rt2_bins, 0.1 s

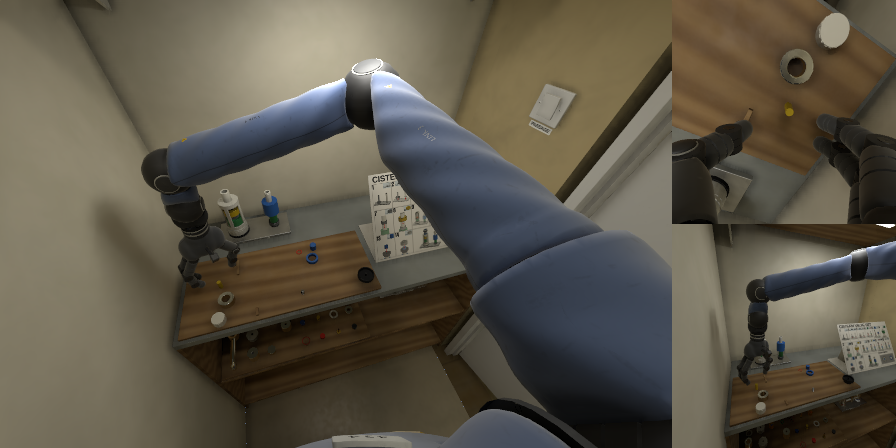R 651 253 902, 5 8 -100, -49 87 4, 76, tips 0 -50 177, 15 49 179, -15 49 178. Camera 138 -17 1539, 70 -14 -70, -19 -98 0

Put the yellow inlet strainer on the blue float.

0 126 130 126 126 129 128 127 128 128 128 128 128 128 128 128 128
